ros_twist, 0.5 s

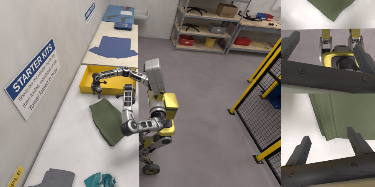R 578 -194 931, 5 14 -99, -68 73 7, 72. L 269 81 1081, -9 2 -100, -27 -96 0, 107. Base. Camera 314 882 2010, -10 -72 -68, -99 4 11

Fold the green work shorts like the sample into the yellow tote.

right_twist: {linear: {x: -0.006, y: -0.007, z: -0.151}, angular: {x: -0.02, y: 0.04, z: 0.00}}
right_gripper: {position: 0.070}
left_twist: {linear: {x: 0.000, y: 0.000, z: 0.000}, angular: {x: 0.00, y: 0.00, z: 0.00}}
left_gripper: {position: 0.107}
cmd_vel: {linear: {x: 0.000, y: 0.000}, angular: {z: 0.000}}
